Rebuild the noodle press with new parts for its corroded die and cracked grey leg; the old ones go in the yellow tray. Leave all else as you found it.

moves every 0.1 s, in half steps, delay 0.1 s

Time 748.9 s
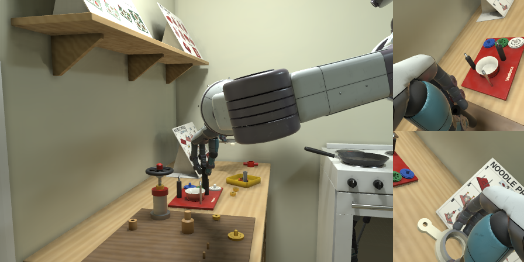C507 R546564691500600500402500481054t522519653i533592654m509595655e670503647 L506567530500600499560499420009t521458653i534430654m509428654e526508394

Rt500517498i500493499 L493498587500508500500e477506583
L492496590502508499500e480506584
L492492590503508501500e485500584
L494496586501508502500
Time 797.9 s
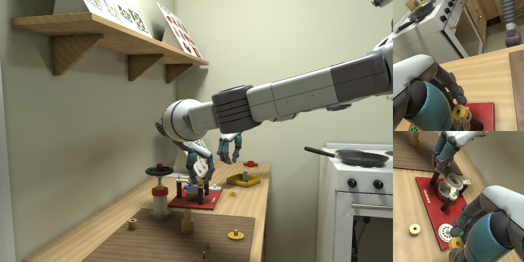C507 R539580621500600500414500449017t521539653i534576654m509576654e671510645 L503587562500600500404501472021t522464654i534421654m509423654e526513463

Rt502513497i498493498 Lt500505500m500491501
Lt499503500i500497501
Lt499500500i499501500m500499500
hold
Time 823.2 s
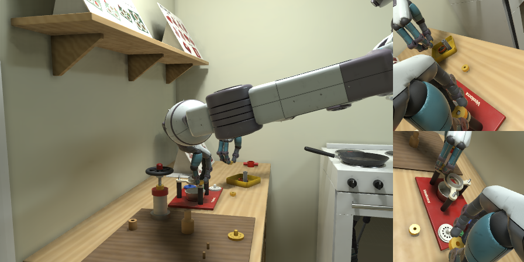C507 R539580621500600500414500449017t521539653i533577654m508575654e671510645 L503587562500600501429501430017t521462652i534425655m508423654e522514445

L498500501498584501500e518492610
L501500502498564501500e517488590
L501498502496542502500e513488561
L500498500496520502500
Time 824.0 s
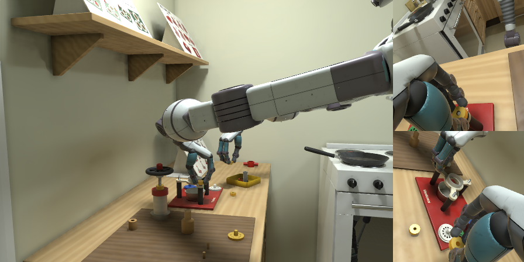C507 R539580621500600500414500449017t521539653i533577654m508575654e671510645 L503587562500600500404500473017t521462652i534425655m508424654e526512464

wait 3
Lt501494499i499504499m500502499
Lt500498500i500501500m500501500
Lt500501500i500499500m500499500
hold
Lt500501500i500499500m500499500
Lt500501500i500499500m500499500
Lt500503500i500497500m500497500
Lt500505500i500493500m500494500
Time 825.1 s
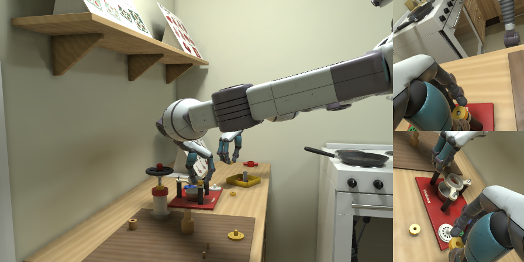C507 R539580621500600500414500449017t521539653i533577654m508575654e671510645 L503587562500600500404500473022t521465653i534423655m508422654e526512464

Lt500504500m500494500
Lt500501500m500497500
L500500500500496500500
L500498500500476500500m501500500
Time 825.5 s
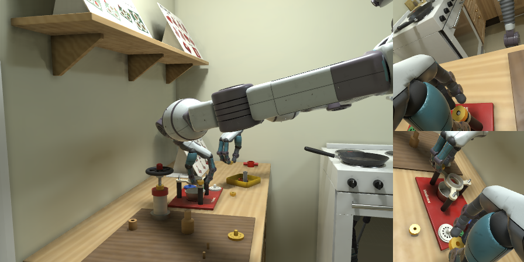C507 R539580621500600500414500449017t521539653i533577654m508575654e671510645 L503587562500600500404500472032t521468653i534416655m508416654e526512463

L501498497500454500500
L500500496500430500500e480506407
L500500496501412502500e479500389
L499498498503406501500e483492387
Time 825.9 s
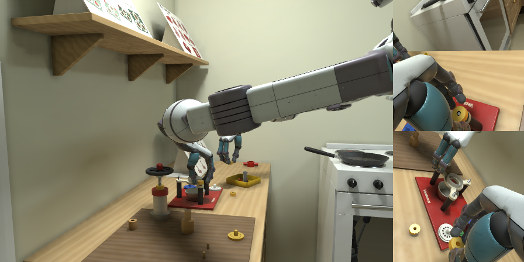C507 R539580621500600500414500449017t521539653i533577654m508575654e671510645 L503587562499600498427498431032t521468653i534416655m509416654e522513447

L500496500504408500500e482458404
L502500499504420500500e481428431
L503498501504434500500e482406460
L503500501504440500500e484386490
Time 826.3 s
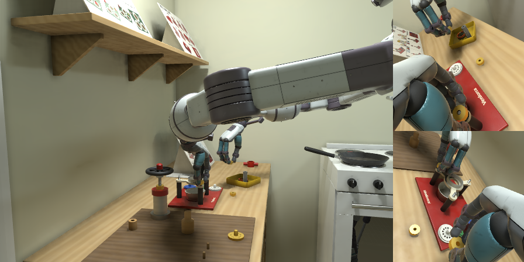C507 R539579621500600500414500449017t521539653i533577654m508575654e671510645 L503587562500600498478498403032t521468653i534416655m509416654e519499433

L499500498503446501500e489382510
L499498498503454501500e497414513
L502500499502460499500e500444513
L502500499500460500500e501458515
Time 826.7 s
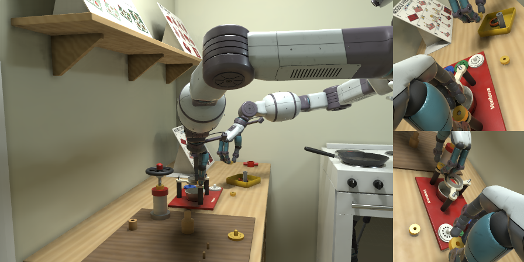C507 R539580621500600500414500449017t521539653i533577654m508575654e671510645 L504587562500600499510499400032t521468653i534416655m509416654e517483435

L500500500500460500500e500476509
L500500500501456502500e501504497
L502502499499448503500e500530491
L500498500499444503500e499538494
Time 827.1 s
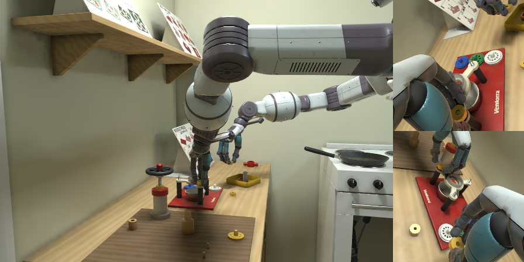C507 R539580621500600500414500449017t521539653i533577654m508575654e671510645 L504587562500600499545499411032t521468653i534416655m509416654e518480436

L500500500501436502500e499540507
L499500503501420502500e502540526
L500498504499408503500e505536549
L501500502498404501500e510532569
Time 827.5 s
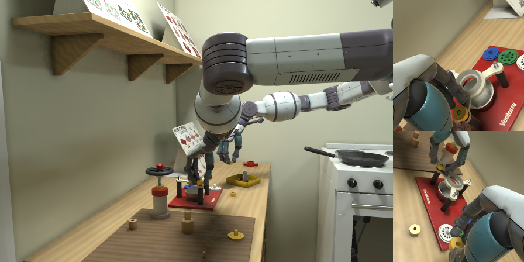C507 R539579621500600500414500449017t521539653i533577654m508575654e671510645 L503587562501600501585500448032t521468653i534416655m509416654e518488440

L503502501498404501500e512532581
L501500502496404502500e518530588
L504504500496404500500e521538595
L504500503496404502500e527538592
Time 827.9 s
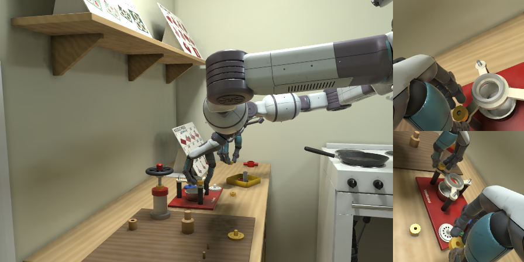C507 R539580621500600500414500449017t521539653i533577654m508575654e671510645 L503587562501600502599499516032t521468653i534416655m509416654e521495456

L504502503496416500500e528536582
Rm500494497 L503502501496438500500e523528562
L502500499496460500500
hold
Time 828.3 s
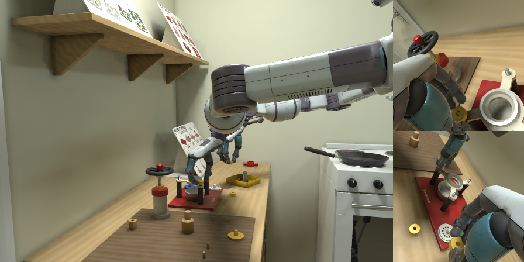C507 R539580621500600500414500449017t521539653i533577654m508575654e671510645 L503587562500600501582500558032t521468653i534416655m509416654e525500467

L502500499497496499500
hold
hold
hold
hold
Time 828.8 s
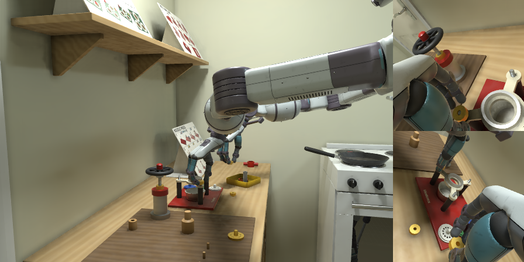C507 R539580621500600500414500449017t521538653i533577654m508575654e671510645 L504587562500600500579500561032t521468653i534416655m509416654e526502469

Li500502500m500501500
Lt500496500i500506500m500505500
hold
Li500506500m500505500
Lt500497500i500506499m500505500
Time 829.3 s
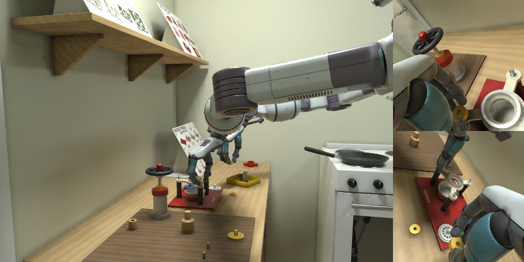C507 R539580621500600500414500449017t521538653i533577654m508575654e671510645 L504587562500600500579500561024t521465653i534421655m509420654e526502469

Lt500497500i499501499m500505500
L501500502500504500500t500502500m500505500
L501500502500522500500t500498499i499503499m499501499
L502500499500542500500t501493498i499507499m499502498
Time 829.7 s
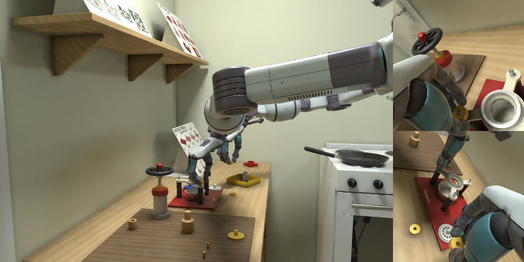C507 R539580621500600500414500449017t521538653i533577654m508575654e671510645 L503587562500600499583500556021t521465653i534422654m509424655e525501468

L502500499500564500500t501490498i499508499m499504498e478470448
L500500500502580499500e475462434
L502500499502586499500t500491498i499508498e477464424
L502498499502588499500t500490497m500504498e481468420
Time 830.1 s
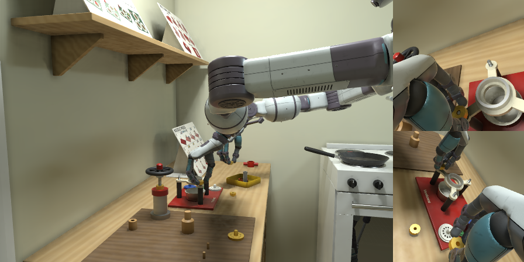C507 R539580621500600500414500449017t521538653i533577654m508575654e671510645 L504587562500600499600501506017t522462652i534424655m508425654e521494456

L502500499502588499500t500489497i499508497m500505498e483472419
L502500499503588496500e487474421
L501500497503586496500e490474429
L499498498503586496500e494470440
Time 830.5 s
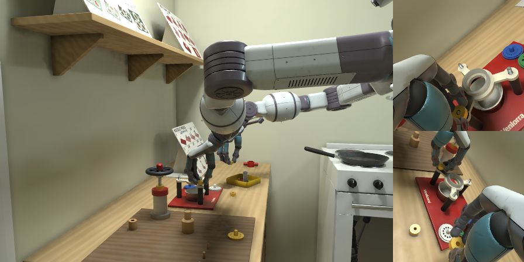C507 R539580621500600500414500449017t521538653i533577654m508575654e671510645 L504587562499600498583500445017t522461652i534424655m508425654e518488441

L500500500503584496500e496466457
L502500499503580496500e498446483
L502500499504566498500e501438506
L500498500502550499500e504448516
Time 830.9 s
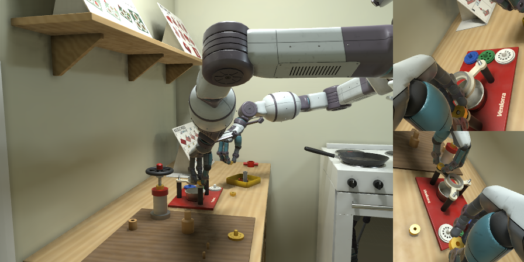C507 R539580621500600500414500449017t521538653i533577654m508575654e671510645 L504587562499600499541499409016t521461652i534424654m508425654e518477438

L500498500501540497500
L500500500501536497500
L500498500499536498500e496528488
L500498500500538500500e494574467
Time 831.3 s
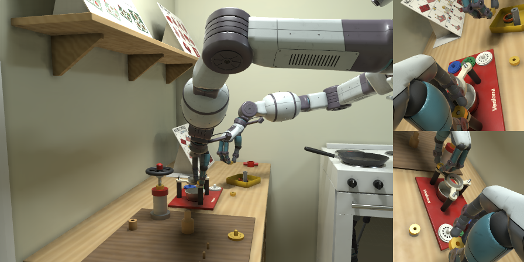C507 R539580621500600500414500449017t521538653i533577654m508575654e671510645 L503587562499600499513499401016t521462652i534425654m508425654e518475439

L500500500502542499500t501492498m501504499e498600461
L500498500502542499500t501490497e503604471
L500500500499544498500t501489497i498507498m500504498e508604485
L501498502499556498500e514610502
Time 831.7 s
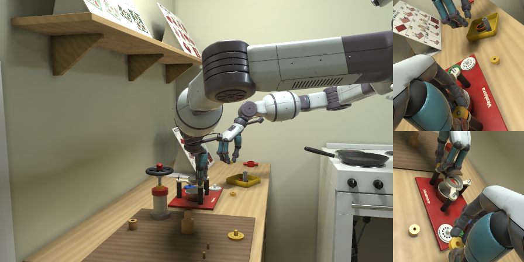C507 R539580621500600500414500449017t521538653i533577654m508575654e671510645 L503587562500600500487500401017t521462652i534425654m509425654e518491433

Rm501495498 L500500500500566500500e518596527
L499500498500574500500e517560554
L500500500500582500500e515528582
L500500500497586499500e515512600
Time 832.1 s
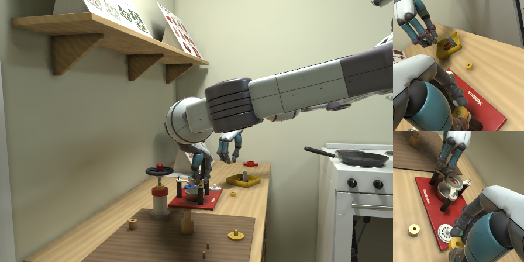C507 R539580621500600500414500449017t521538653i533577654m509575654e671510645 L503587562500600501435501424017t521462652i534424655m508425654e522511442

L501500502498588501500e516500611
L501500502498574501500
L500498500496554502500
L500498500495532503500
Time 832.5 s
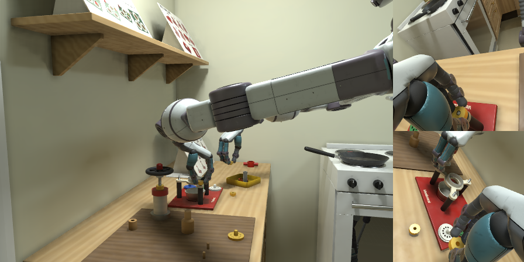C507 R539580621500600500414500449017t521538653i533577654m509575654e671510645 L503587562501600502407502464017t522462652i534425654m508425654e524511457

hold
hold
hold
hold
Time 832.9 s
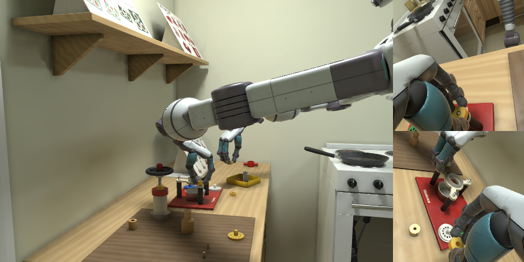C507 R539580621500600500414500449017t521538653i533577654m509575654e671510645 L503587562500600500404500473017t522462652i534425654m508425654e526511464

L500498500500500500500
Lt499492498i499506498m501503499
Lt500497500i500502500m500501500
Lt500501500i500499500m499500500
Lm500499500
